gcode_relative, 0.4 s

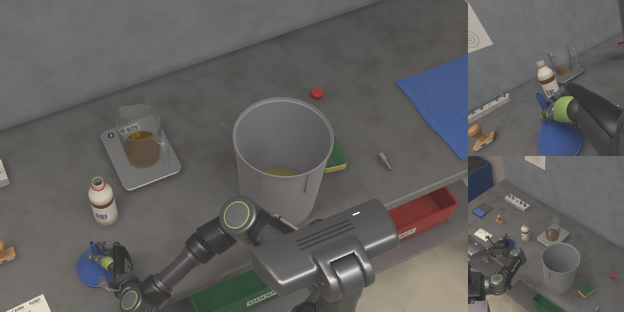R 638 -177 84, 91 1 -42, 1 -100 0, 0, tips 16 47 112, 18 76 113, 6 50 64, -12 46 58, -25 44 53. Camera 42 505 1637, 20 -56 -81, -94 -33 0

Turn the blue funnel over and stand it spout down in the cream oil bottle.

G91 G1 X0.6 Y-2.0 Z22.2 A-10.0 B1.3 C0.4 S0.3
M100 (middle) 0.0 0.1 -1.4
M100 (ring) 0.0 0.0 -1.4
M100 (little) -0.1 1.0 -1.1
